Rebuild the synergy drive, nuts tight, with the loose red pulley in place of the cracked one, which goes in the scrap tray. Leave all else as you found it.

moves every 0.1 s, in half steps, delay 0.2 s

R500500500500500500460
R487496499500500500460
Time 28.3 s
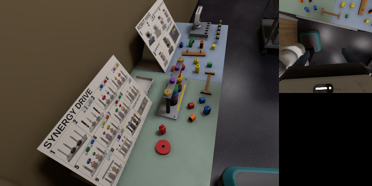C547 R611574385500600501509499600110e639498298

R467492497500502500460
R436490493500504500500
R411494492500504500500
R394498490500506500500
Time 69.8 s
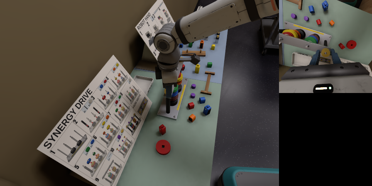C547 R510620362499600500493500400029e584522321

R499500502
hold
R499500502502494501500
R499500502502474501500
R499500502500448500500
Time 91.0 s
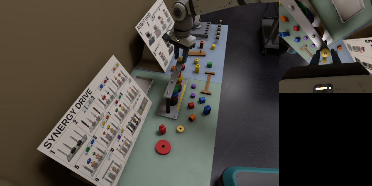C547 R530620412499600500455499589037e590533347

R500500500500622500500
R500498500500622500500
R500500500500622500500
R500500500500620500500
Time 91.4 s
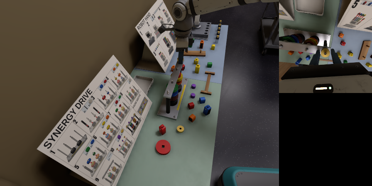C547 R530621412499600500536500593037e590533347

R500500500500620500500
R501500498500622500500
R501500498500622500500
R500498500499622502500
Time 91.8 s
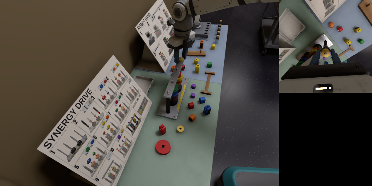C547 R530621412499600501593500536037e590533346

R500498500499620502500
R502500501500622500500
R502500501500622500500
R500500500500622500500
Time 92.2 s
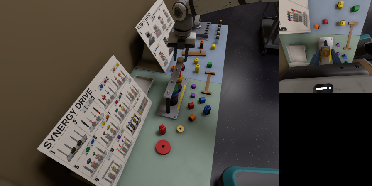C547 R530620412499600501589501455037e590533346

R500500500500620500500
R500500500500620500500
R500500500500620500500
R500498500500610500500
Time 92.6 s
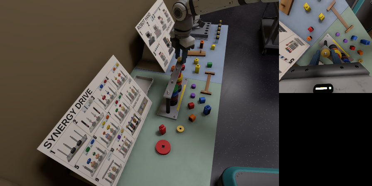C547 R530621412499600501526501404037e590533346

R500498500500592500500
R500500500500562500463
R500500500500530500500
hold
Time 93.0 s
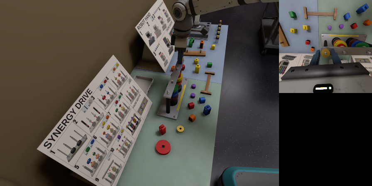C547 R530621412499600501464500407037e590533347

hold
R502500501500500500500
hold
R502500501500486500500
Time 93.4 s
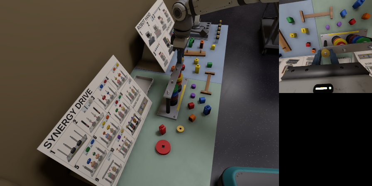C547 R530621412499600500460500408027e590533347

R502500501500460500500
R500500500500428500500
R500500500500402500500
R500500500500386500500
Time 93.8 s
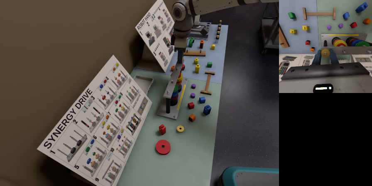C547 R530621412499600500484500401027e590533347

R500500500500380500500
R500500500500378500500
R500500500500378500500
R500500500500378500500
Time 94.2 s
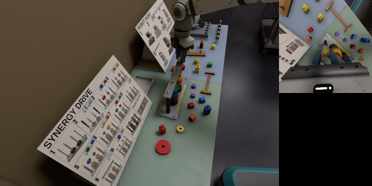C547 R530621412499600501560501420027e590533346

R500500500500378500500
R500500500500378500500
R500500500500380500500
R500498500500380500500
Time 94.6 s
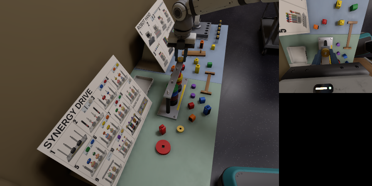C547 R530620412499600501600501491027e590533346

R500498500500378500500
R500498500500378500500
R500498500500378500500
R500498500500378500500
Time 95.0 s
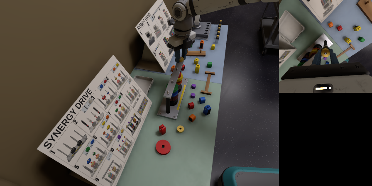C547 R530620412499600501574500568027e590533346

R500498500500378500500
R500498500500380500500
R500498500500380500500
R500498500500378500500
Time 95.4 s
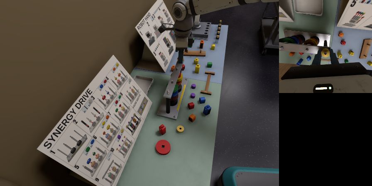C547 R530620412499600500499500600027e590533346

R500498500500378500500
R500498500500378500500
R500498500500378500500
R500498500500378500500
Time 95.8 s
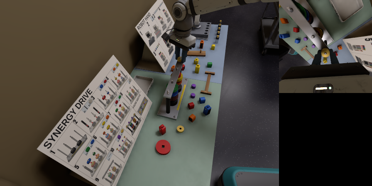C547 R530620412499600500425499566027e590533347

R500498500500380500500
R500498500500390500500
R500498500500408500500
R500498500500438500500
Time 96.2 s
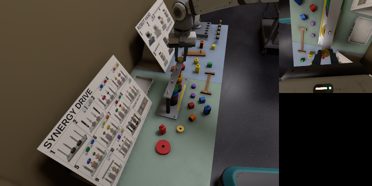C547 R530620412499600500400499491027e590533347

R500500500500470500500
hold
hold
R500500500500500500500
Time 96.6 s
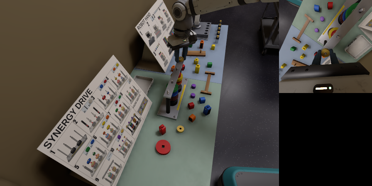C547 R530620412499600500407500464027e590533347

hold
R500500500500500500510
hold
hold
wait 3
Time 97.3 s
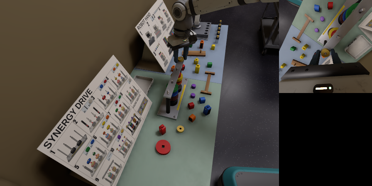C547 R530620412499600500407500464037e590533347

R502498501500514500500
R502498501500540500500
R500498500500572500500
R500500500500598500500
R500500500500614500500
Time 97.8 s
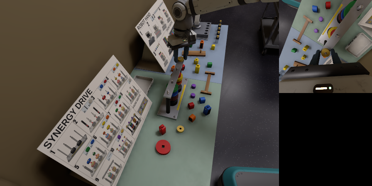C547 R531620412499600500402499480037e590533347

R500500500500620500500
R500500500500620500500
R500500500500620500500
R500500500500622500500
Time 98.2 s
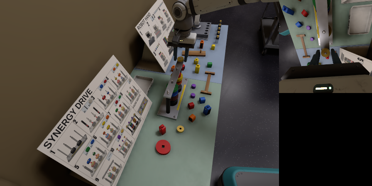C547 R530620412499600500416499555037e590533347

R500498500500622500500
R501498498500622500500
R501500498500622500500
R500500500500620500500
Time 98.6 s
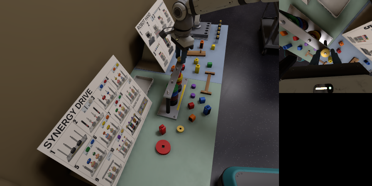C547 R530620412499600500485499599037e590533346

R500500500500620500500
R500500500500622500500
R500500500499622502500
R500500500499620502500
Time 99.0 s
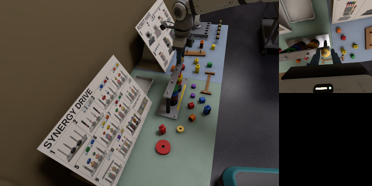C547 R530620412499600501563500578037e590533346

R502500501498620499500
R502498501498622499500
R500500500500622500500
R500498500500622500500
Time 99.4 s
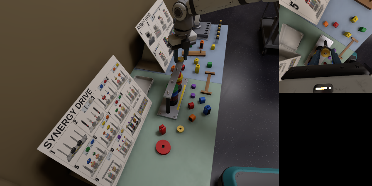C547 R531620412499600500600501506037e590533347

R500500500500620500500
R500500500500622500500
R500500500500622500500
R500498500500622500500
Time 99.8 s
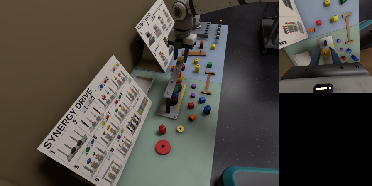C547 R530620412499600500571501430037e590533347

R500500500500620500500
R500500500500610500500
R500500500500592500500
R500498500500562500463
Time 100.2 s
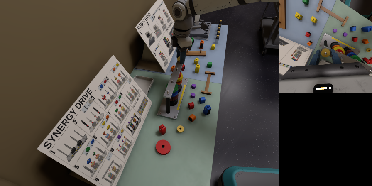C547 R530620412499600500496500400037e590533347

R500500500500530500500
hold
hold
hold
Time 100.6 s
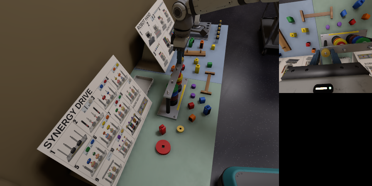C547 R530620412499600500460500409028e590533347

hold
R502500501500486500500
R502500501500460500500
R502500501500428500500
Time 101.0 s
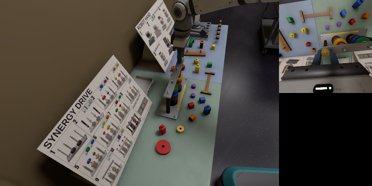C547 R530620412499600500460500408027e590533347

R502500501500402500500
R502500501502386501500
R502500501502378501500
R502500501500378500500
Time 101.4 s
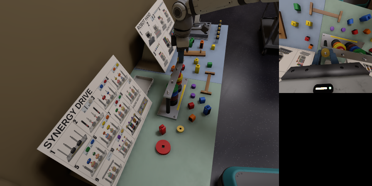C547 R530620412499600500512500401027e590533346

R502500501500378500500
R502500501502378501500
R502500501502378501500
R502498501500378500500
